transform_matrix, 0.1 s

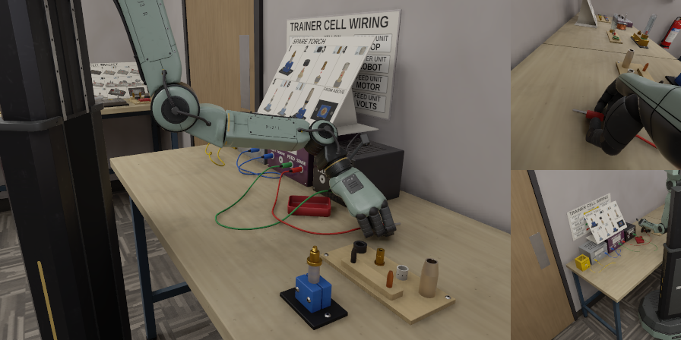R 620 47 5, 41 17 -90, 31 -95 -4, 2, tips 22 40 128, 24 70 130, 8 52 88, -13 48 79. Base. Camera 424 -795 430, -11 94 -32, 99 11 -1
matrix: 0.858 0.308 0.412 0.620 0.260 -0.951 0.169 0.047 0.444 -0.038 -0.895 0.005; gripper: 0.002; thumb: 0.022 0.040 0.128; index: 0.024 0.070 0.130; middle: 0.008 0.052 0.088; ring: -0.013 0.048 0.079
base: 0.000 0.000 0.000

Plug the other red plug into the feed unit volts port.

matrix: 0.859 0.308 0.409 0.610 0.260 -0.951 0.170 0.051 0.442 -0.039 -0.896 0.017; gripper: 0.000; thumb: 0.023 0.051 0.122; index: 0.026 0.060 0.124; middle: 0.008 0.052 0.085; ring: -0.013 0.048 0.075
